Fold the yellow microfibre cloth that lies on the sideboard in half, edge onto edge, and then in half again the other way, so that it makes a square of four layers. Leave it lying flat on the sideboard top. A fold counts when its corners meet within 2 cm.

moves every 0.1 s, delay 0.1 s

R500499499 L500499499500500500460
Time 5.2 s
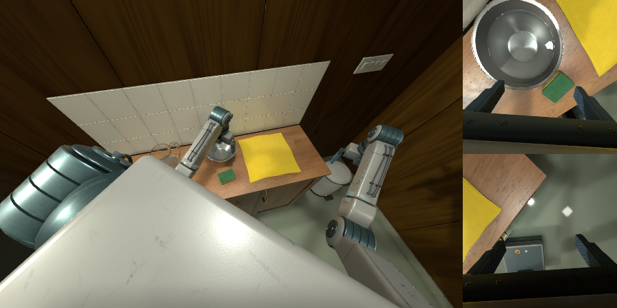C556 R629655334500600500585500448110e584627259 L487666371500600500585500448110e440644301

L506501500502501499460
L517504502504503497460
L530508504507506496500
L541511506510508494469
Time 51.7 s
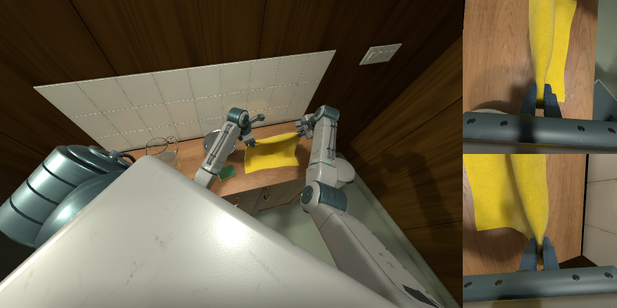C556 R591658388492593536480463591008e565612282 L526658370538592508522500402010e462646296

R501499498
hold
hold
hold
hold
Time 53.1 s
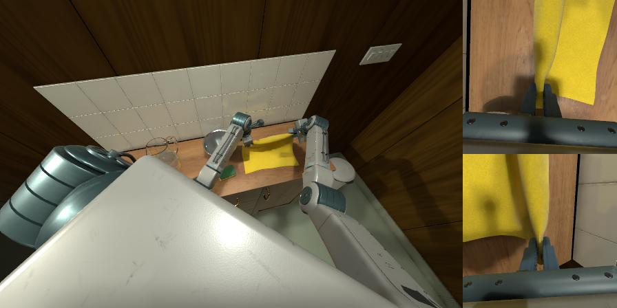C556 R587671397493585552478448583008e564613282 L522676384519597516525511404010e465644300

R496512508506501499500 L493521515502499506500
R499508497501500500504 L496513505
R502506485496499500500 L499508495
R505508474492499500500 L501505487
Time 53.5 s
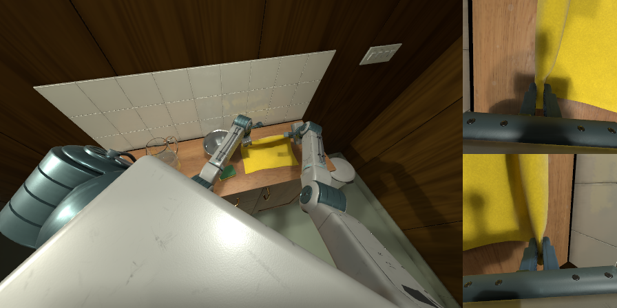C556 R586676398494582556479444580008e564613281 L520683388513597518526514404010e466643300

R506509469489498500500 L502505484
R506514470489498500500 L502507484
R506518475490498501500 L502510485
R505523478491499501500 L501512487
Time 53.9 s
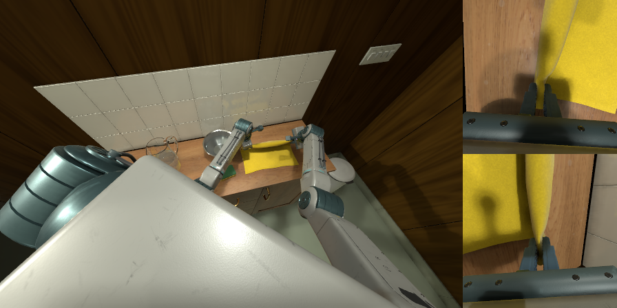C556 R587679391493588548478452585008e564616279 L521685384513597518526514404010e467645297

R505525480491499501500 L501512489
R504523482492499500500 L500511490
R504518485493499500500 L500509491
R503510489 L500505494
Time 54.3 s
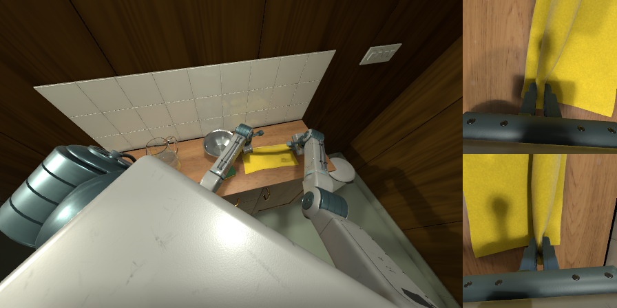C556 R588688384491592538477461589008e566615279 L521690380513597518526514404010e467646293

hold
hold
hold
R501500497497501495500 L500499495499500501500
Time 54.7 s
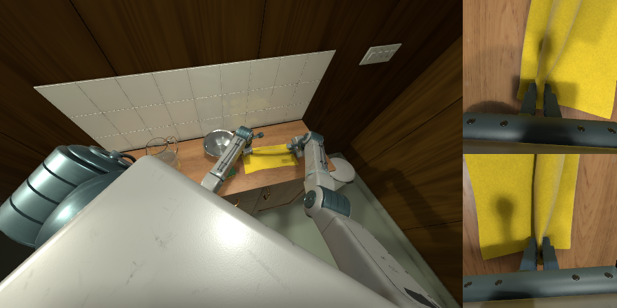C556 R589691382490593535476464590008e567615279 L521691379513597518526514404010e467646292

R500501497496502492538 L501500492498500501540
R499500497496502493500
R500499497498501496500 L500499496499500500500
R500498498
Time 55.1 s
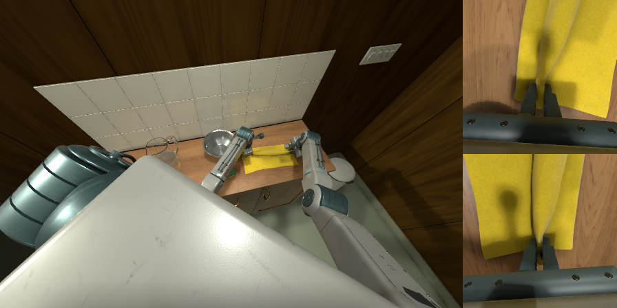C556 R589692382497595532476468592008e566614280 L522692378513598516525513404010e467646291

hold
hold
R500498498 L500499498
R500499493497500499500 L502500492498500500500
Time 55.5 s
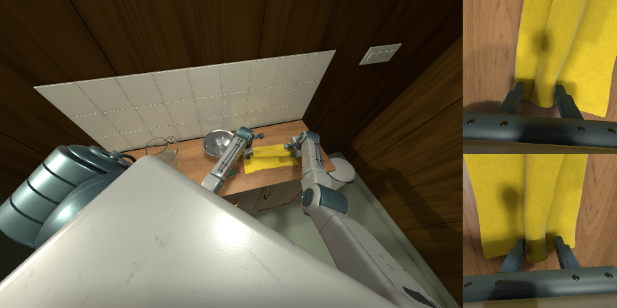C556 R589692382498595531476469592046e566614280 L522692377513598516525512404050e467646291

R500500488494500498500 L504501485496500499500
R500501484491500498500 L506501480495500498500
R501501482490500498500 L506501479495500498500
R501501482490500498500 L507501479496500498500
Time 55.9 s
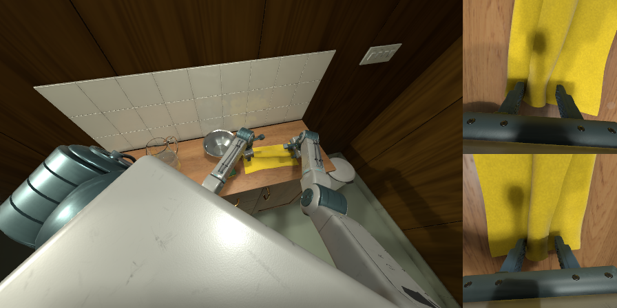C556 R589693379500597526475475594046e565614281 L523692374514598512525509404050e468647290

R501500482491500498500 L507500479497500499500
R501499481491500499500 L507500479497500499500
R501499481491500500500 L506500478498500498500
R501499481491500500500 L507500477
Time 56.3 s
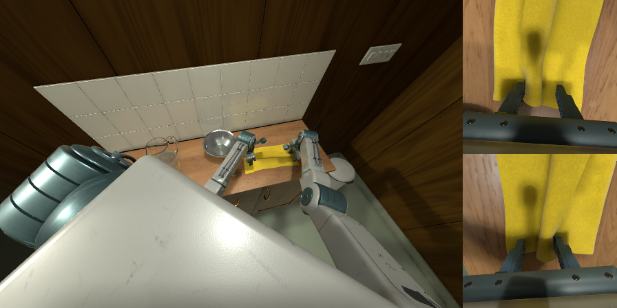C556 R589694372502599513475488596046e565613281 L525693366516598508526503403050e469648284

R501499481491500501500 L507499477499500498500
R501499482492500501500 L507499479
R501499483493500501500 L506499482499500499500
L504499488499500499500
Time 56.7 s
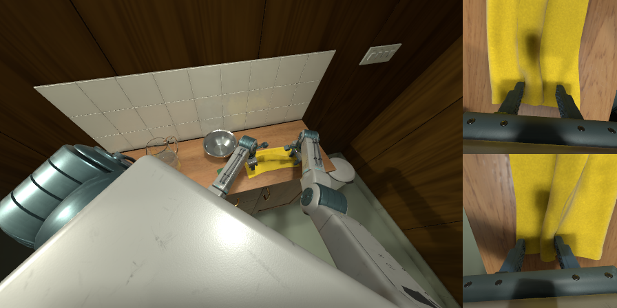C556 R590694367501600504475497597046e565613281 L528693359518598506526502403050e470648279

R500498493
R499498497499499500500
hold
L500499499
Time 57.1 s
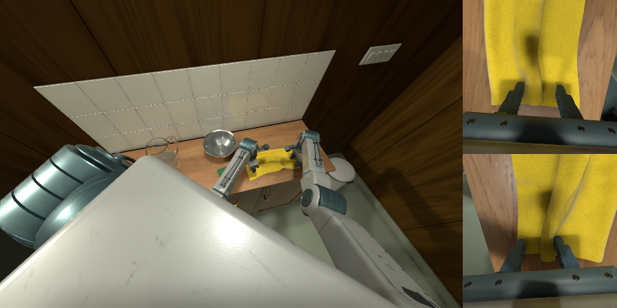C556 R590694364501600499474501597046e565614281 L529693356519598506526501403050e471648276

hold
hold
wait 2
R499498498
hold
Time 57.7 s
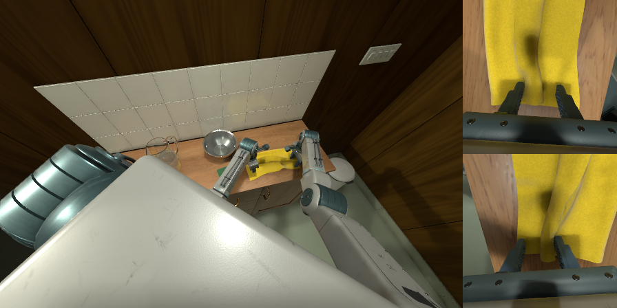C556 R590694365501600499474501597046e565614281 L529694356519598506526501403050e471648276

hold
hold
R499493499500502500500 L499489500500501497500
R499486499500503500493 L499479499501503495493
R500480498501504500500 L500474493502504492500
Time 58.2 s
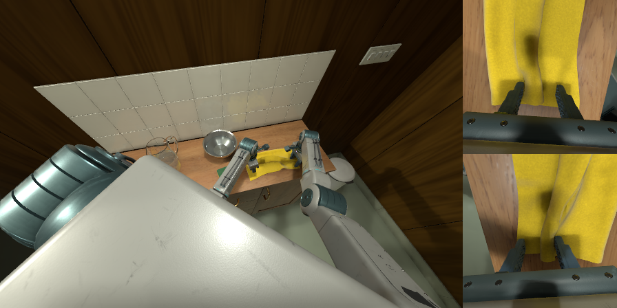C556 R589693364501600499474501597046e565614280 L529693356520598505525500403050e470648276

R500478494501503501500 L502476484502505491500
R502484487 L504485474502505491493
R504492481500501500500 L506494468501504492500
R506500480500501500496 L507502469501503495500
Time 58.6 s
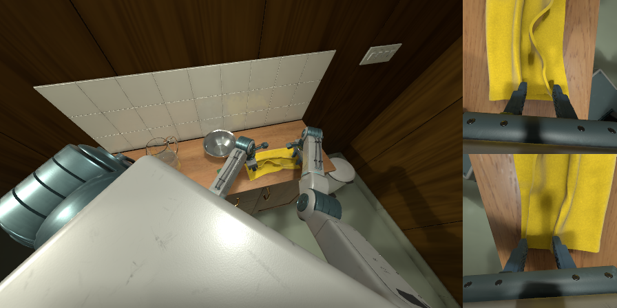C556 R590687363500600500478500598039e562618277 L529685352530595506520500402040e467649272

R506503483 L507505474501502497500
R504503489 L504504484
L502502492500501499500
R499500498
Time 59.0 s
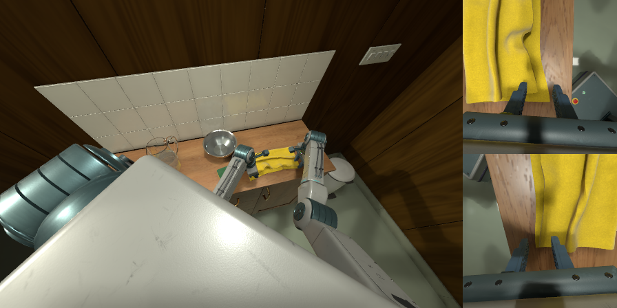C556 R592688358500600500479499598035e561623273 L531686343534594506517501401040e468650262

hold
hold
hold
hold
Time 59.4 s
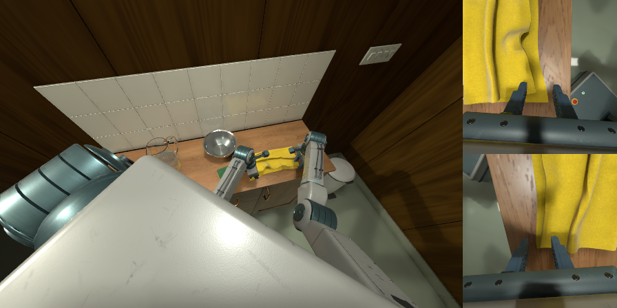C556 R592688357500600500479500598035e561624272 L531687342535594506517500401040e468650261

R498502503 L502503505499497503500
R497506507 L504508511499494507500
R496510509500499499500 L506512516498493509500
R497512508 L506515516498494509500
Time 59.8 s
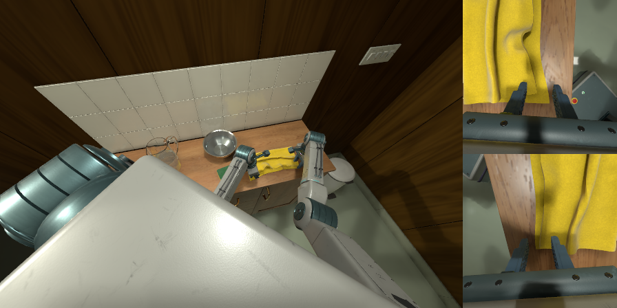C556 R591689359500600500479500598035e562622274 L532689345530595506521500402040e471649265

R498512505 L504514512498496507500
R498510502500500500500 L501511507499497505500
R499508499 L500508502
R499505499 L499506500
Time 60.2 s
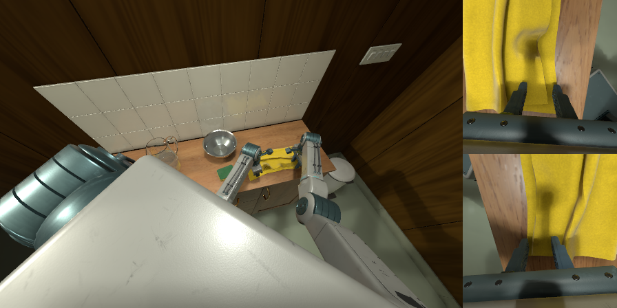C556 R590694360500600500478500598035e562619276 L533693349522597505525500403040e474648268

R500504499 L500504499
R500503499 L500503499
R500502499 L500502499
hold
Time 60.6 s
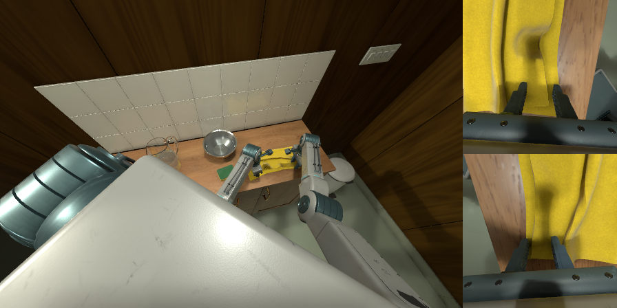C556 R590696361500600500478500598035e564618277 L534695349521598506526500403040e474648269

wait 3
L500501499
R499501499500500500493 L500501499500500500493
hold
hold
R500501498499500500504 L500501499499500500504
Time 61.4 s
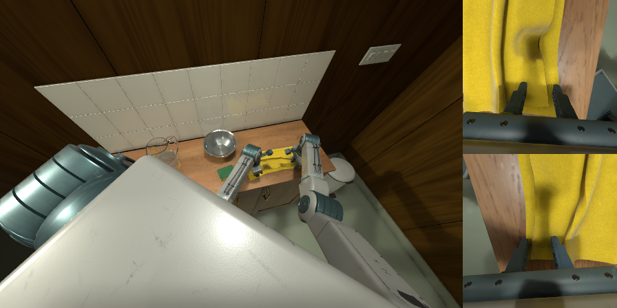C556 R590696361500600501478500598035e564618277 L534696350521597506526501403040e474648269

hold
R500501498499500500493 L500501499499500500493
hold
hold
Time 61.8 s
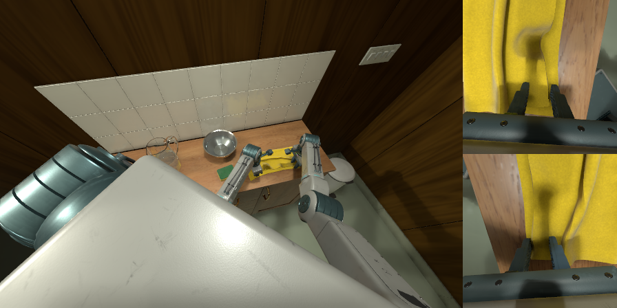C556 R590696361500600500478500598028e564618277 L534696350521597506526500403033e474648269

R500501498500500500504 L500501499500500500504
R500501498500500500493 L500501499500500500493
L500501499
hold
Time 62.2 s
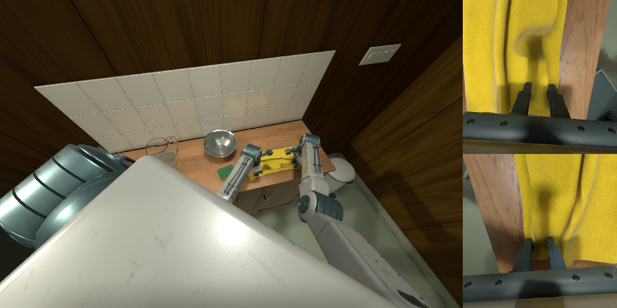C556 R590696361500600501478499598023e564619277 L534696350521597506526501403027e474648269

hold
hold
R499501498499500500494 L500501499499500500493
hold
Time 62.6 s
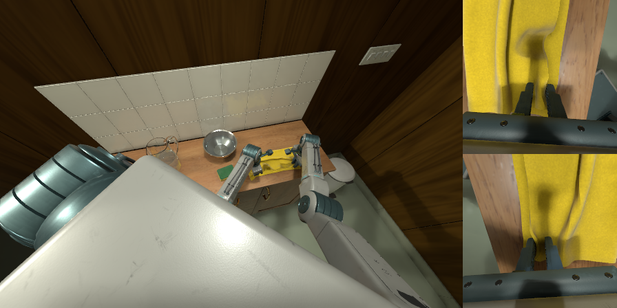C556 R590696361500600501478499598009e564618277 L534696350521597506526501404014e474648269

R499501498499500500497 L500501499499500500495
hold
R500501498500500500497 L500501499500500500497
hold
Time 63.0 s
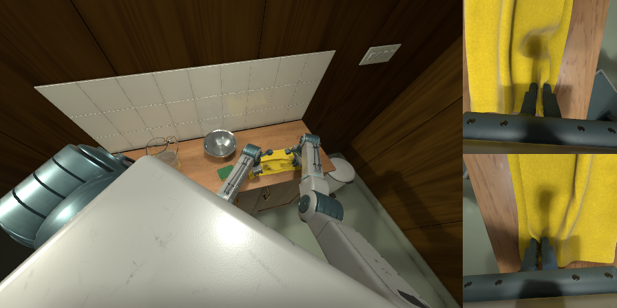C556 R590696361500600500478500598006e564618277 L534696350521598506526500404009e474648270

hold
hold
R499500498 L499499499500501500538
R499499498499500500504 L499497499
hold
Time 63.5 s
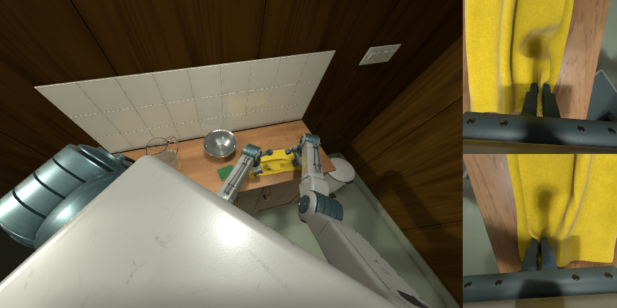C556 R590696361500600501478499598004e564618277 L534695350521597506526500403007e474648269

L500497499
L500491499
R500498498 L500484499500500499500
R500489499501500501500 L500477500
